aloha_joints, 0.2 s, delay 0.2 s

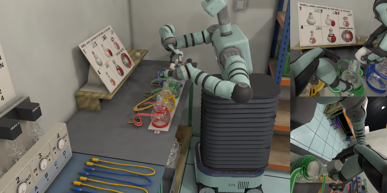R joints 91 17 -40 99 123 -98 -22, 389 145 996, 25 32 -92, -76 65 2, 29, tips 13 17 104, 20 58 105, 5 59 105. L joints -2 84 18 138 109 -38 57, 407 202 952, -6 -77 -64, -98 15 -8, 70, tips 13 2 104, 20 -81 105, 5 -81 105. Torso joints 149. Base. Camera 397 1649 1596, 9 -88 -47, -100 -8 -5
[-0.031, 1.468, 0.314, 2.407, 1.894, -0.668, 0.990, 0.86, 0.013, 0.002, 0.104, 0.020, -0.081, 0.105, 0.005, -0.081, 0.105, 1.581, 0.296, -0.701, 1.735, 2.144, -1.715, -0.383, 0.36, 0.013, 0.017, 0.104, 0.020, 0.058, 0.105, 0.005, 0.059, 0.105, 0.149, 0.000, 0.000, 0.000]

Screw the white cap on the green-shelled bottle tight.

[-0.031, 1.469, 0.313, 2.407, 1.894, -0.667, 0.990, 0.87, 0.013, 0.002, 0.105, 0.020, -0.081, 0.105, 0.005, -0.081, 0.105, 1.563, 0.294, -0.707, 1.738, 2.129, -1.710, -0.394, 0.18, 0.015, 0.037, 0.099, 0.019, 0.049, 0.103, 0.005, 0.050, 0.102, 0.149, 0.000, 0.000, 0.000]
